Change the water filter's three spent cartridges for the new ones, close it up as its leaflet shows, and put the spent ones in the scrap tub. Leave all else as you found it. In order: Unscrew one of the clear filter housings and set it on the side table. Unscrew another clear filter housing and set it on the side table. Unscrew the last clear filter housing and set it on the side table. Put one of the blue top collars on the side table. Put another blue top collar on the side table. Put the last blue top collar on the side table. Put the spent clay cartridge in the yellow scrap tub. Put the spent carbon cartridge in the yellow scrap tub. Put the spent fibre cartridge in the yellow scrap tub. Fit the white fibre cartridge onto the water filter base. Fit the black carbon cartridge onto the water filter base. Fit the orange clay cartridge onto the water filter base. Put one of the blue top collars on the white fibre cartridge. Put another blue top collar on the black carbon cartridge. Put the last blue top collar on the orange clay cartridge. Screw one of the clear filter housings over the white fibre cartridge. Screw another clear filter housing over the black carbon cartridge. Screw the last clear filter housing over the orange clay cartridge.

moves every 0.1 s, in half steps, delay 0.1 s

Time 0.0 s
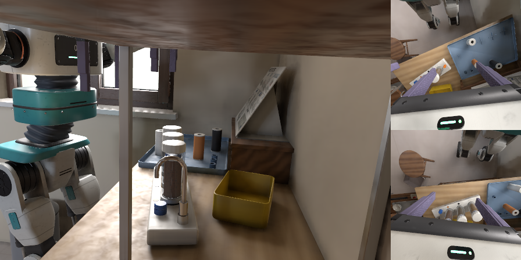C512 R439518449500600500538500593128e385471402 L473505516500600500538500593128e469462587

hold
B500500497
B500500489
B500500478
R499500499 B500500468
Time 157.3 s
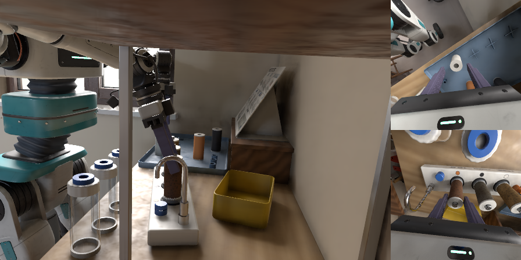C512 R491562424537593500500500600050e421479368 L468561548500600499553501585070e437491617

hold
R500500500500500500495
hold
hold
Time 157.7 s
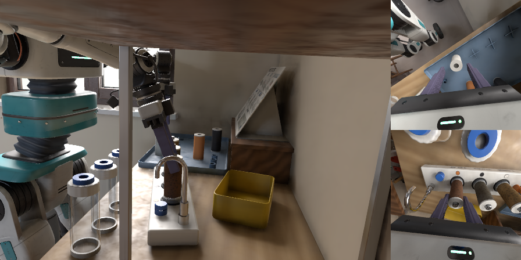C512 R491562424537593499501500600044e421479368 L468561548500600499553501585070e437491617

hold
R500500500500500500495
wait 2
R500494500
R500488500
R501482501e496486499
R500478500501500499504
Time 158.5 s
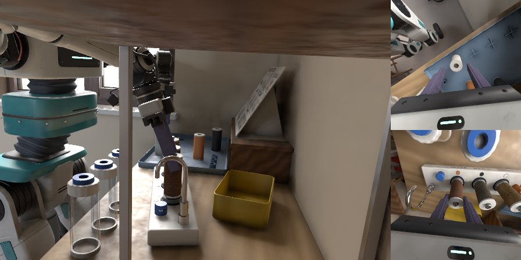C512 R491560424537593499501500600043e420478368 L468561548500600499553501585070e437491617

R500476500
R499476501
R499480501
R500484500
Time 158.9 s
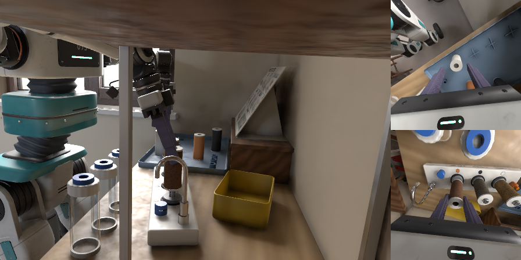C512 R491556424537593500501500600043e419476368 L468561548500600499553501585070e437491617

hold
hold
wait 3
R500490500
R500480500
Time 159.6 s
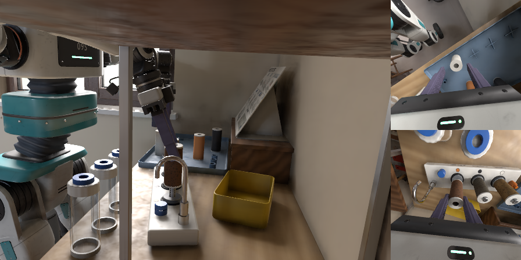C512 R491554424537593500501500600043e419475368 L468561548500600499553501585070e437491617

R499466501
R499456501
R499450501e492474503
R500448500
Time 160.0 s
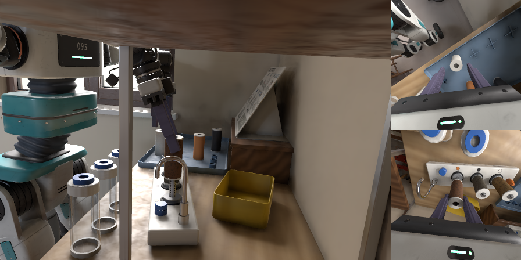C512 R491548424537593500501500600043e418472368 L468561548500600499553501585070e437491617

R500446500
R501448499
R503452500
R508460500
